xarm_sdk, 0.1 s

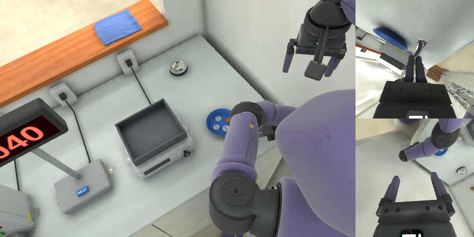R 322 65 419, 0 0 -100, 0 100 0, 68. L 348 134 47, -9 77 -64, -83 -41 -38, 4. Camera -67 166 827, 46 27 -85, 27 -95 -15
right.set_servo_cartesian([322.4, 64.8, 418.5, -179.9, -0.1, 180.0])
right.set_gripper_position(850)
left.set_servo_cartesian([347.6, 133.8, 46.5, -149.3, 42.4, -41.7])
left.set_gripper_position(51)

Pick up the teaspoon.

right.set_servo_cartesian([322.4, 64.8, 418.4, -180.0, 0.0, 180.0])
left.set_servo_cartesian([347.7, 134.1, 55.1, -149.3, 42.7, -41.4])
left.set_gripper_position(0)
